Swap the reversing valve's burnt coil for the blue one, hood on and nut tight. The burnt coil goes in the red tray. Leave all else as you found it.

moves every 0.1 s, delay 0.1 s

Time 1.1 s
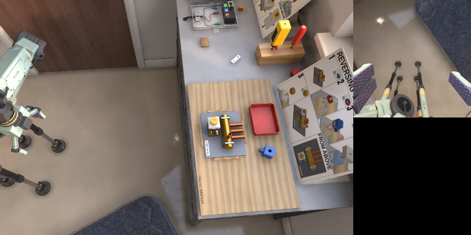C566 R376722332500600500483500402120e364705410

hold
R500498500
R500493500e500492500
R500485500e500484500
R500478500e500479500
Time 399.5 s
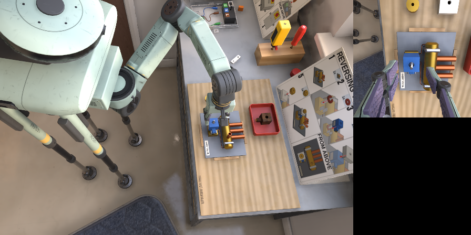C566 R534731352500600500600500508051e499689434

R509496518
R510495521500501500500
R511495521
R513501524
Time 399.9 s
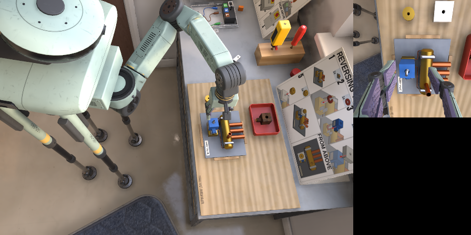C566 R536730357499600500600501508058e497691436

R516507529
R517511531
R517512531
R516511530
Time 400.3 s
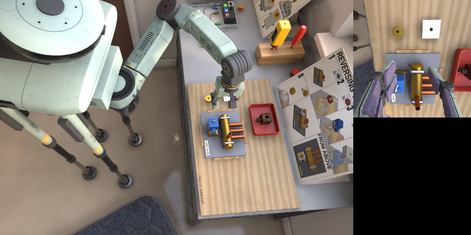C566 R543731370500600500600500507058e494696441

R516512530e491509509
R514517525e487498507
R512522521e488497506
R510526518
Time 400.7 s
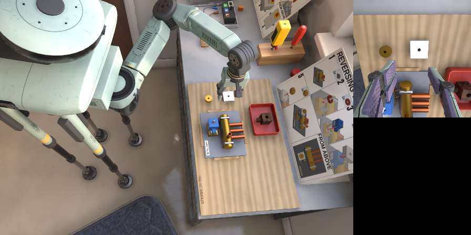C566 R549737382500600500600500507058e490699445

R509525516
R505516510
R501506504
hold
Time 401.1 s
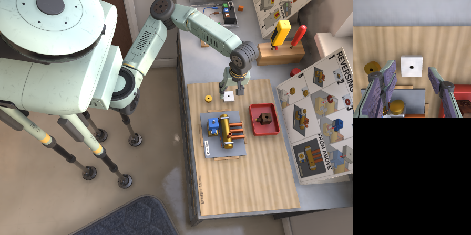C566 R553747388500600500600500507058e487702448

R500500500
hold
R500504500
R500509499
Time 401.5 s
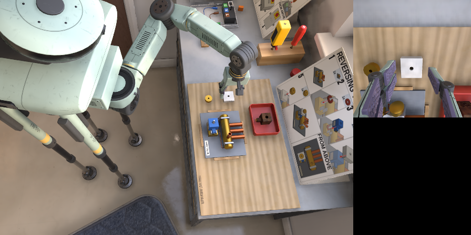C566 R553747388500600500600500507058e487702448

R500513499
R500513499
R500511500
R500510500
